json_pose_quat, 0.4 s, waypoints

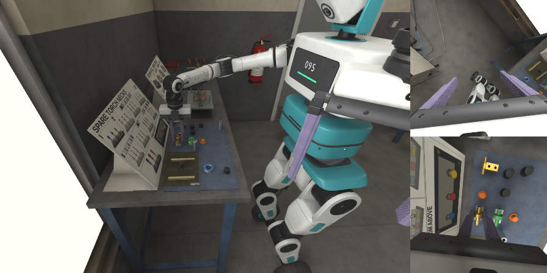R 564 -178 28, 0 0 -100, -100 8 0, 27. L 306 378 323, 0 0 -100, 76 -65 0, 128. Base. Camera 532 523 542, -11 -80 -59, -99 13 1
{"right": {"position": [0.564, -0.178, 0.028], "rotation": [0.002, -0.679, 0.734, 0.001], "gripper": 0.027}, "left": {"position": [0.306, 0.378, 0.323], "rotation": [0.001, -0.909, -0.417, -0.001], "gripper": 0.128}, "base": [0.000, 0.000, 0.000]}

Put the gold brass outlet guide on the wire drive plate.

{"right": {"position": [0.561, -0.185, 0.077], "gripper": 0.019}}
